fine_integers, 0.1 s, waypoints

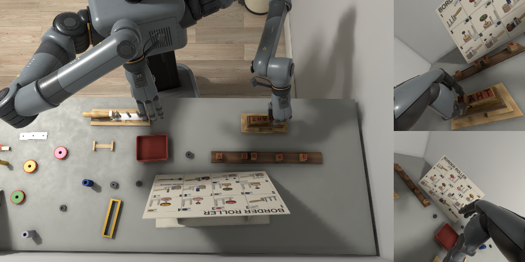R 345 -25 275, 0 0 -100, 100 0 0, 96, tips 17 -13 122, 29 106 123, 6 107 125, -18 107 121. L 453 382 74, 1 -1 -100, -100 -1 -1, 6, tips 16 -29 123, 25 -59 125, 6 -45 64, -14 -42 56. Base. Camera 696 31 1107, -25 6 -97, 25 97 -1
34469,-2460,27499,22212,22214,-7,9600,1682,-1269,12194,2906,10595,12350,560,10699,12461,-1797,10679,12108,45258,38182,7392,-22326,22071,-226,629,1607,-2914,12336,2458,-5909,12480,560,-4477,6426,-1351,-4229,5626,0,0,0

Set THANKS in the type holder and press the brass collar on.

34475,-2465,27486,22217,22207,-5,9600,1682,-1267,12194,2905,10594,12350,560,10697,12462,-1797,10676,12109,45240,38100,6766,-22229,22170,-235,0,1935,-4216,12019,2362,-4647,12076,560,-4479,6417,-1332,-4193,5693,8,3,0
